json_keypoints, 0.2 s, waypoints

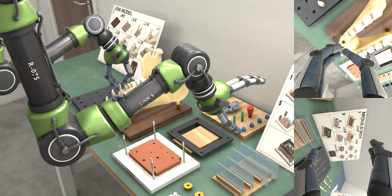R 586 -335 261, 86 -18 -48, 49 -1 87, 126, tips 0 -75 146, 12 74 147, -12 74 147. L 485 179 172, -1 0 -100, 75 -66 -1, 1, tips 0 7 144, 12 -13 147, -12 -10 145. Base. Camera -93 -938 809, 45 74 -49, 82 -57 -10
{"right": {"points": [483.3, -313.4, 319.0, 550.7, -334.0, 197.4, 622.0, -335.0, 324.9], "thumb": [0.0, -74.9, 145.6], "index": [11.5, 73.7, 146.7], "middle": [-11.5, 73.7, 146.7]}, "left": {"points": [485.5, 179.1, 292.3, 492.9, 172.2, 172.3, 476.8, 186.4, 172.4], "thumb": [0.0, 7.3, 144.3], "index": [11.5, -12.8, 146.8], "middle": [-11.5, -9.9, 145.5]}, "base": [0.0, 0.0, 0.000]}

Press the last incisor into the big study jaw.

{"right": {"points": [483.2, -313.3, 319.0, 550.6, -334.0, 197.5, 621.9, -334.9, 325.0], "thumb": [0.0, -74.8, 145.6], "index": [11.5, 73.6, 146.8], "middle": [-11.5, 73.6, 146.8]}, "left": {"points": [484.8, 178.5, 288.7, 492.3, 172.1, 168.7, 477.8, 185.8, 168.7], "thumb": [0.0, 4.6, 143.2], "index": [11.5, -12.3, 146.7], "middle": [-11.5, -5.2, 143.7]}, "base": [-0.1, 0.2, 0.000]}
